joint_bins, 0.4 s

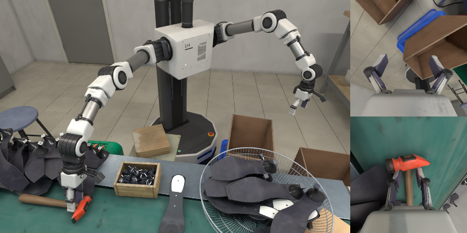R joints 106 55 31 -16 -47 -93, 527 -854 21, 22 -29 -93, 66 -66 36, 36. L joints 117 0 68 0 -49 0, 679 248 28, 0 0 -100, 0 -100 0, 96. Torso joints 471. Camera 1090 -813 716, -66 45 -60, 58 82 -2

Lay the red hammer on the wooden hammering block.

128 128 128 129 129 127 0 128 128 128 128 128 128 255 128
